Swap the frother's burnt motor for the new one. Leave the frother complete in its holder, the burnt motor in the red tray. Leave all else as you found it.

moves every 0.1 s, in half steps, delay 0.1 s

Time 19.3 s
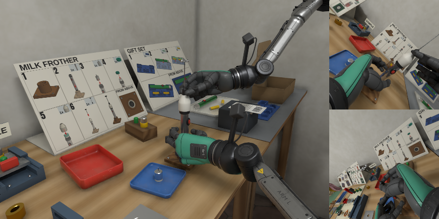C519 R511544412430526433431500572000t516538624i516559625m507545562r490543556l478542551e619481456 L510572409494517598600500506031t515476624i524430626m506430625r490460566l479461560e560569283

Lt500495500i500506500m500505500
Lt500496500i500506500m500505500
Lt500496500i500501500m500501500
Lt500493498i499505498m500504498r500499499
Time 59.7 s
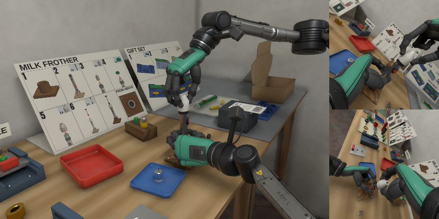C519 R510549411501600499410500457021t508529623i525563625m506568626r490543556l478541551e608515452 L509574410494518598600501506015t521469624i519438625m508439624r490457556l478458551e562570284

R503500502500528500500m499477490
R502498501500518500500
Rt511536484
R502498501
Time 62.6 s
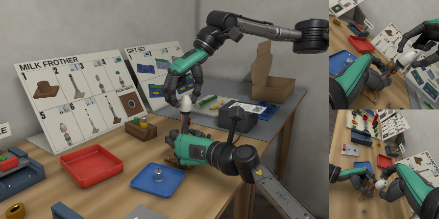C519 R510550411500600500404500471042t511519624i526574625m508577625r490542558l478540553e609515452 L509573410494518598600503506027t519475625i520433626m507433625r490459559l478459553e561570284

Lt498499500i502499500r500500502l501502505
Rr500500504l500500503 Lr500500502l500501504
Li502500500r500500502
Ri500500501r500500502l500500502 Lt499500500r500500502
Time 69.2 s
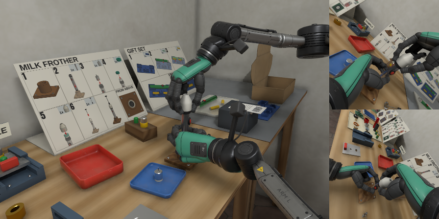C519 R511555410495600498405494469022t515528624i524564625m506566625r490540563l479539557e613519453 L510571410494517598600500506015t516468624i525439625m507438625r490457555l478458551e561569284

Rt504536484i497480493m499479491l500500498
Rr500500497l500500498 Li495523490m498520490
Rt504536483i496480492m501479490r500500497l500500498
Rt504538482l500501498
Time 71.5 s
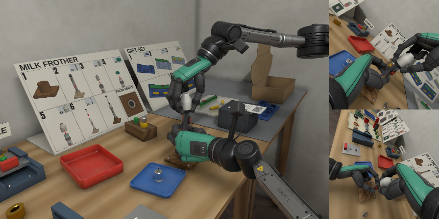C519 R511554410494600498405494469019t515530624i524562625m505564625r490543556l478542550e613519453 L510571410495517598600500505015t517469624i525439625m507438625r490457555l478458551e561569284

R503494499t503533486m500481491 L503504499499500502500t502459478m498519491
R504494500501500503500
R505496503500500504500t504534485i497482493 L503504499498500503500
R503496502t504535484m501480490
R504496500499500502500 L503504499498498503500
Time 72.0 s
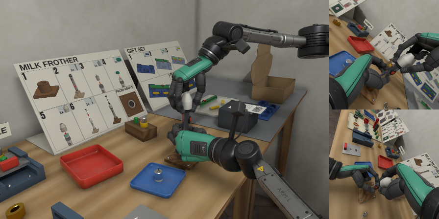C519 R511554411493600498405493468018t515530624i524562625m504564625r490543556l478542550e614519454 L510570410494517598600502505015t517469624i526439625m509438625r490457555l478458551e561569284

R503496499499500502500
R503496502498500503500t504536483i497481492 L503504499498500503500
hold
R503496502501500503500t504538482i496481492m500479489 L502504501498500503500
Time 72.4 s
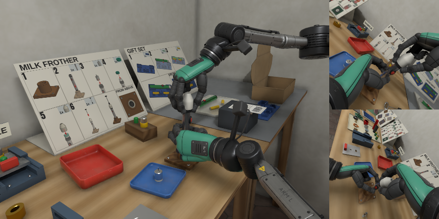C519 R512554411491600497406491468018t515530624i525562625m505564625r490543556l478542550e615519454 L511571410494518598600503506015t517469624i526439625m509438625r490457555l478458551e562569284

R504496500501500503500i495481492m500478489
R505496498500500504500t504539481i495480492 L503504499500500504500
R504496500i496480491m504478488 L504504497
R504496500499500502500
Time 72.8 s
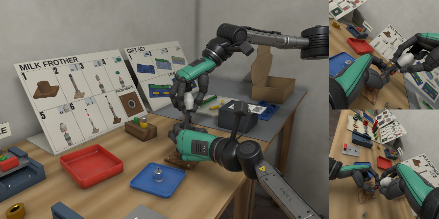C519 R513555411489599497406489469016t515531623i525562625m499562625r490543556l478542550e617520455 L511571410493518598600506506015t517468624i526439625m509438625r490457555l478458551e562570284

R506496501499500502500i495478490 L504504500498500503500
R507496499498500503500
R509496500t502537482i494477490 L504504500498500503500
R503498499500500500500 L503500499500500500500
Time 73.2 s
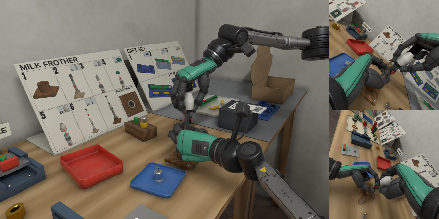C519 R513555411487599497406487469017t516532623i525563625m503564625r490543556l478542550e618520455 L511571410493518598600507506015t517468624i526438626m509438625r490457555l478458551e562570284

R501496498 L501500498500500500500
hold
hold
hold
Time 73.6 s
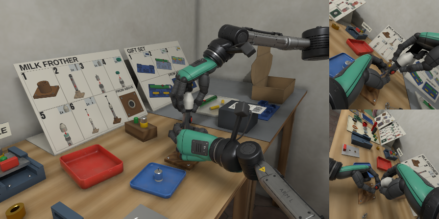C519 R513555411487599497406487469018t514531623i519564625m503565626r490543556l478542550e618520455 L511571410493519598600507505015t517468624i526438626m509438625r490457555l478458551e562570284

hold
R504494500499500502500 L502504497
R504492500t503537482
R504490500
R504488500 L501506498
R504486500
hold
R503484502
R503480502 L502508497
L504508497
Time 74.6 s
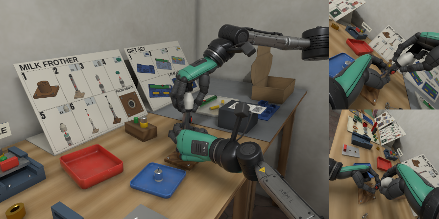C519 R513554411487599496406487469018t513531623i519564625m503566626r490543556l478542550e618521455 L511571410493518598600508505015t518468624i526438626m509438625r490457555l478458551e563570284

R505478503t507538480i501478491m502477488
R505476503
R505474503 L504510497
R506472501501500503500
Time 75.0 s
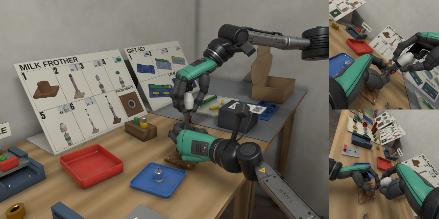C519 R513554411488599496406487469019t515531623i523563625m512567626r490543556l478542550e618520455 L511571410493518598600508505015t518468624i526438626m509438625r490457555l478458551e563570284

R506470501
R506468501 L504512497
R506466501 Lt500460479i494524489
R506464501
R506462501 L505514498
R506460501
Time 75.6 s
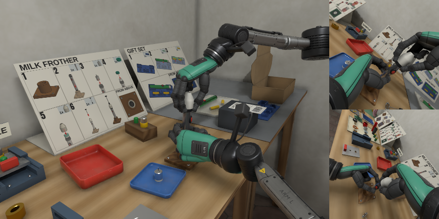C519 R513554411488599496406487468019t514531623i523563625m512567626r490543556l478542550e618520455 L511571411493518598600508505015t518468624i526438626m509438625r490457555l478458551e563570284

R506458501
R506456501 L505514498
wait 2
R507496499500500500500 L505496498500500500500
hold
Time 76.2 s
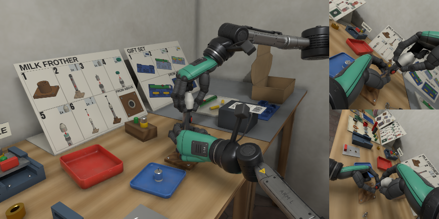C519 R513554411488599496406488468019t514531623i523563625m512568627r490543556l478542550e618520455 L511571411493517598600508505015t518468624i527438626m509438625r490457555l478458551e564570284

hold
Rt503534482i498484493m493472487
R502490508
Rt496527486i499483493m493471486
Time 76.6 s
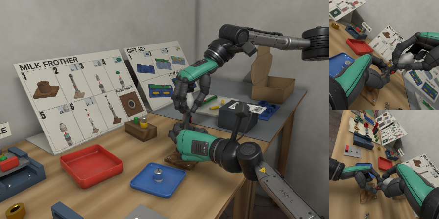C519 R514555410489599495406488468005t522542620i521556623m509567626r490543555l478542550e618521455 L511570411493518598600507505015t517468624i526438626m509437625r490457555l478458551e563570285

R504498500500500500500t499529484i499482493m498472487
hold
Rt497525485i494483492m497472486
Ri494482492
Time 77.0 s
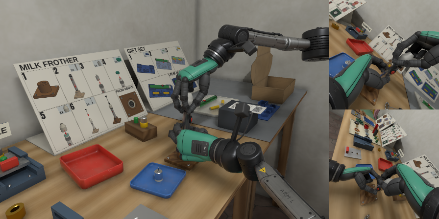C519 R513554409488599494406487467000t524548619i526555624m506565627r489543555l478542550e618521455 L511570410493518598600507505015t517468624i526438626m509437625r490457555l478458551e563570284

R503498499500500500500i496481491m498471486
Rt497520488i501480491m499472486
Rt497520486l501500501
Rt496521486i494482492m497473486
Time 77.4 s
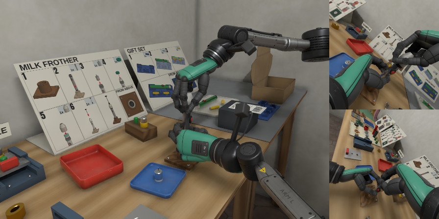C519 R513554409487599492407485467000t526551618i527554624m508561627r489543555l478542550e618521455 L511570410493518598600507505015t517468624i526438626m509437625r490457555l478458551e563570284

Rt496521485i492483492
Rt498520486i490484493m497476487
Rt496511492i491489495m499481489r500500502l500499501
Rt492486503i499505501m499499496r500499504l501498505
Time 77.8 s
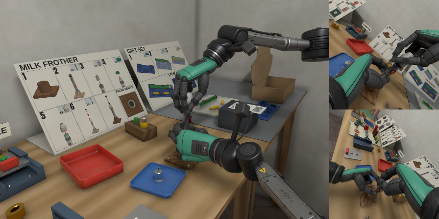C519 R513554408487599493407485467000t524551617i523557626m508561627r489543555l478542551e618521455 L511570410493518598600507505015t517468624i526438626m509437625r490457555l478458551e563570284

Rt490463506i502521502m498515498r501498508l501497506 Lt499460479m496519491
Rt490459506i502521503m496518499r501498506l501498507
Rt490462504i500520501m498517499r501499505
Rt497484500m499509499r500500503l500501503
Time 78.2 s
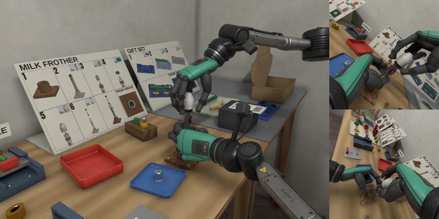C519 R513554409488599493406486468043t515517623i525576628m507575625r490541562l479539557e618521455 L511570410493518598600508506015t516468624i526438626m505437625r490457555l478458551e563570284

Rt500498501i499504499m500502500l500500501 Lm501520490
Rt501505501i499500499r500500502l500500501
Rt501505501r500500502
Rt501504500i500499499m500499500r500499502 Lm498519491
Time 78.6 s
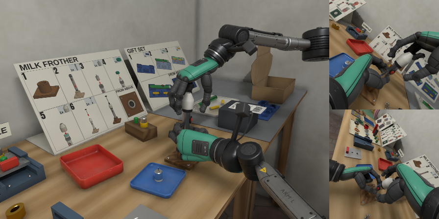C519 R513554409488599494406487468055t514510624i524581627m506580625r490541565l478539559e618521455 L511570410493518598600507506015t516468624i526438626m508437625r490457555l478458551e563570284

hold
Rr499499502
hold
Rt500501501i500499499
hold
R501498503500502500500r500501500
R501494510503510499500t501506500i500497500m500497500r501501499l501500499 L503502502
R501492514505518498500t501514498i499493499m500493498r501500497l501501498
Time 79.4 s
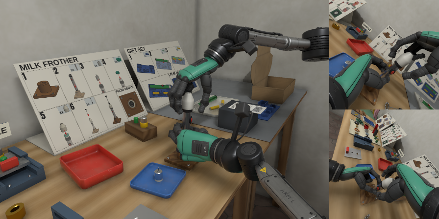C519 R513554409488599494406487468050t515514624i524579625m506580625r489540567l478539560e618521455 L511570410493518598600507506015t516468624i526438626m509437625r490457555l478458551e563570284

R501490510505522498500t502522496i499489499m500489498r500500497l501500497 L504506500
R500492504501522498500t500497500i500501500m500501500r500500501l500500501
R499492502499522497500r500500502 L506508501
R499492502499524497500t499486502i501507501m500505501l500500502 L506510501
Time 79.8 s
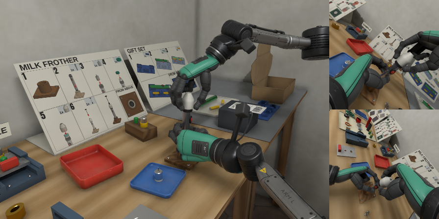C519 R513553411489599497403489481028t516529622i523571625m507574624r490540564l479539558e618520455 L511570410493517598600507506015t517468624i526438626m509437625r490457555l478458551e564570285

R499492502501526498500t499494501i500503501m500502501
R499494502499526497500 L506510501t500461480i493526488
R499494502499524497500i500499500m500499500
R499494502499524497500
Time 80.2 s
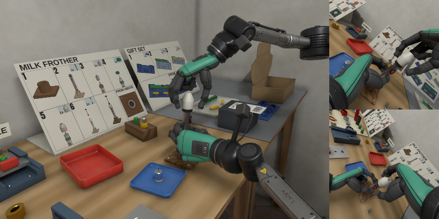C519 R513551411490600499400490498047t515516625i524578626m507578625r490540566l479539560e616520454 L511571410493517598600508506015t517468624i527438626m509437625r490457555l478458551e564570285

R501494503501522498500 L506510501
R501494503501522498500
R501494503499518497500
R499494502499514497500
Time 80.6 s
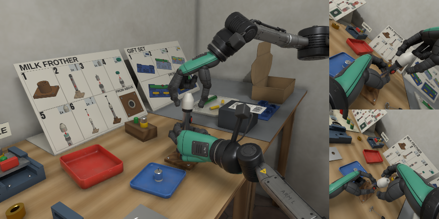C519 R513550412492600500401492514046t515516625i524577626m506577625r490540566l479539560e613520453 L511571410493517598600508506015t518468624i527438626m509437625r490457555l478458551e564570285

R499496502
hold
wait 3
R501502503
hold
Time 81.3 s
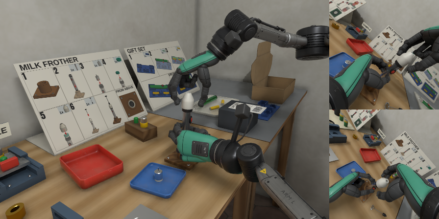C519 R513550412493600500402493520046t515516625i524577626m506577625r490540566l479539560e612520452 L511571410493517598600508506015t518468624i527438626m509437625r490457555l478458551e564570285

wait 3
L508510502
hold
L511510501
hold
L511510501
L512510502
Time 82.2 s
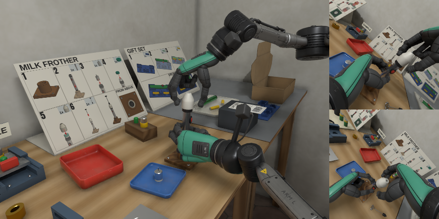C519 R513550412493600500402493520046t515516625i524577626m506577625r490540566l479539560e612520452 L511571410493517598600508506015t518467624i527437626m510436625r490457555l478458551e564570285

Lt500463480i492527487
L512508502
hold
L512510502
Lt500464482i494529487m496522490
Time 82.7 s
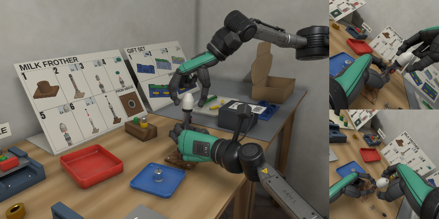C519 R513550412493600500402493520046t515516625i524577626m506577625r490540566l479539560e612520452 L511571411493517598599508506015t517466623i525436626m509435625r490457555l478458551e565570285

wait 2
R501500498498502499500t500505500i500496500m500496500
R499500497t501510498i500495499m500496499r500500499l500500499
R498500499497500498500t500502500i500497500m500498500l501500500
R498500499497500498500t500507499i500496499m500497499l500500499e496492500
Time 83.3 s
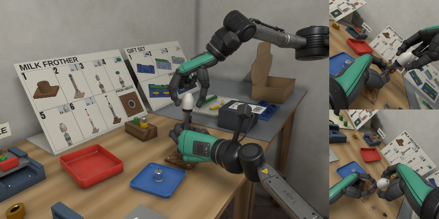C519 R512550412493600499402494521036t515522624i524573625m506574625r490540566l479539559e611520452 L511571410493517598599508506015t518466624i526436626m510435625r490457555l478458551e565570285

Rt500498500i500501500m500499500l500500501
Rt500499500i500501500
Rm500501501
hold
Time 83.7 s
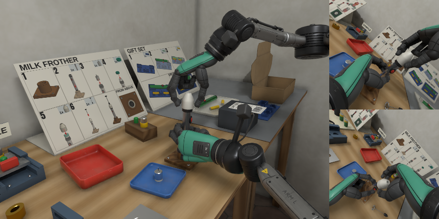C519 R512550411494600498402495521037t515521624i524573625m506573625r490540566l479539560e611519452 L511571410493517598599508506015t518466624i526436626m510435625r490457555l478458551e565570285

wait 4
R503498502
hold
hold
hold
Rt500505500i500495500m500495500
hold
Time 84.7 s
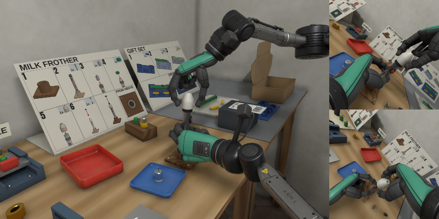C519 R512550412494600498402495521037t515521624i524573625m506574625r490540566l479539560e611519452 L511571410493517598599508506015t518466624i526436626m510435625r490457556l478458551e565570285

Rm500495500 Lt500465482m495523489
Rt500504500i500495500m500494500
hold
Rt500498500i500498500m500499500
Rt501515496i499493498m499492497r500501499l500500499
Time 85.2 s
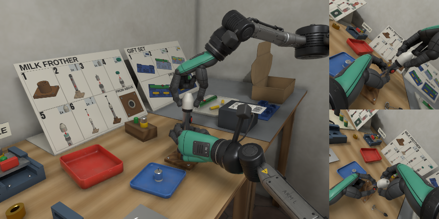C519 R512550412494600498402495521027t515525624i524567626m506567626r490540566l479539560e611519452 L511571410493517598599508506015t518466624i526436626m511435625r490457555l478458551e565570285

Rt503531488i498486495m499485493r500500497l501500497
Rt505542480i497479492m499479489
Rm499480490r500500497
Rt505541480i497479492m499479490r500500497l501500497
hold
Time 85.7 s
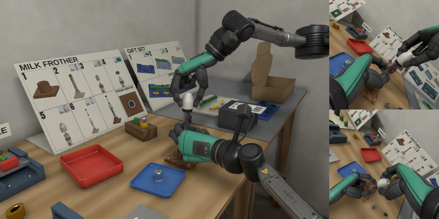C519 R512551412494600498402495521022t515528624i524566625m505566625r490540562l479539557e611519452 L511571410493517598599508506015t518466624i526436626m511435625r490457555l478458551e565570285

Rr500500497
Rr500500497l500500498
hold
hold
Rr499501498l500501498
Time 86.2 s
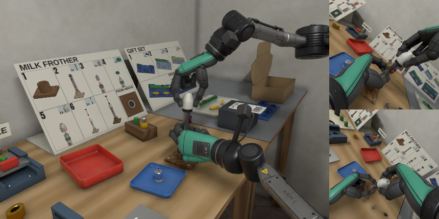C519 R512551412494600498402495521022t515528624i525566625m504565625r491540558l479539553e611519452 L511571410493517598599508506015t518466624i526436626m511435625r490457555l478458551e565570285

Lt499466483i494528487
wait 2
Rr500502499l500501499
hold
Lt499466483i498529486m495524488
hold
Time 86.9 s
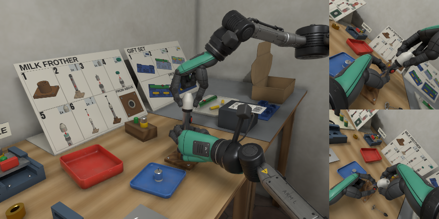C519 R512551412494600498402495521022t515528624i525566625m504565625r490542556l478541551e611519452 L511571411493517598599508506015t518466623i522436626m510435625r490457556l478458551e565570285

hold
hold
Lt499467484
hold
hold
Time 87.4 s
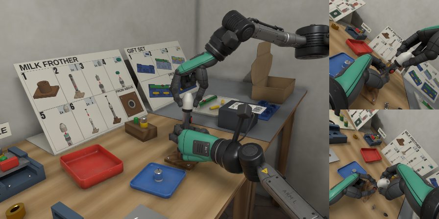C519 R512551412494600498402495521022t515529624i525566625m504566625r490542556l478541551e611519452 L511570411493517598599509506015t516466623i522436626m502435625r490457555l478458551e565570285

hold
R502498501500492500500
R502498501500484500500 Lt498467484
R502498501502480501500t504540481i496478492r500501500l500501500
R502498501502480501500
R502498501502480501500 Lt497467484
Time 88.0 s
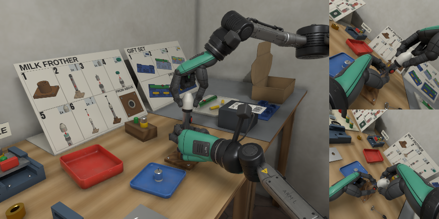C519 R512551412494600498401495512022t516528624i524566625m504565625r490542556l478541551e612519453 L511570411493517598599509506015t516466623i522436626m502435625r490457555l478458551e565570285

R502498501500480500500
R502498501500480500500
R502498501500480500500
R502498501502480501500t499540480i497476491m502481491 Lt505462479i498525490m503523489
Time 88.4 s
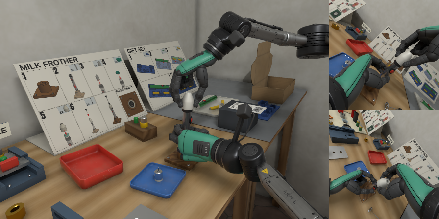C519 R512551412495600498400495499022t519529624i524567625m504564625r490543556l478542551e613519453 L511570411493517598599509506015t516466623i522436626m502435625r490457555l478458551e565570285

R502498501502480501500
R500498500502478501500t496540480
R502498501500480500500m499482491
R503498499499484502500
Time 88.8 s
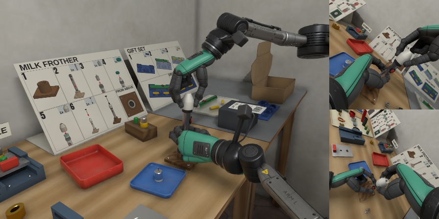C519 R512551412495600499401495485022t521528624i526566625m507565625r490543556l478542551e614519454 L511571410493517598599509506015t519465623i519435626m508435626r490457555l478458551e565570285

R503498499499488502500
R502498501500490500500 Lt501464480i501526489m496524488
R502498501500492500500t495540480m501481491
R502498501500492500500
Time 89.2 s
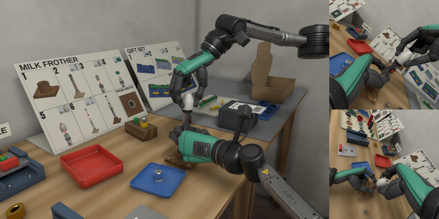C519 R512551412494600498403494477021t520529624i526566625m505564625r490543556l478542551e614519454 L511571410492517598599508506015t520465623i522435626m510435626r490457555l478458551e566571285

R502498501500492500500 Lt499463480i491522492m493524488
R502498501500488500500t494540480m499482492
R501498498500482500500
R502498501500480500500 Li493524490
